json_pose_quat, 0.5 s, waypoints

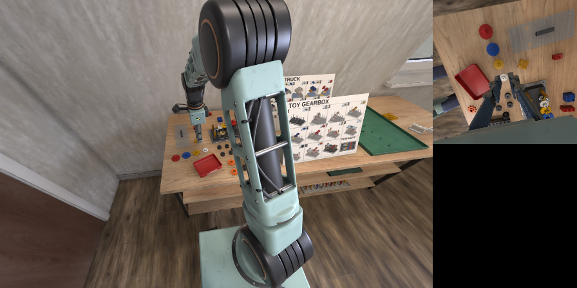R 508 140 96, 0 1 -100, 99 12 0, 22. Base. Head -8 48. Camera -2 124 605, 66 -9 -74, -14 -99 0
{"arm": {"position": [0.508, 0.140, 0.096], "rotation": [0.002, -0.663, -0.749, -0.004], "gripper": 0.022}, "base": [0.000, 0.000, 0.000], "head": [-0.138, 0.836]}

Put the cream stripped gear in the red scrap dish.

{"arm": {"position": [0.571, 0.032, 0.118], "rotation": [0.002, -0.663, -0.748, -0.003]}, "head": [-0.136, 0.834]}
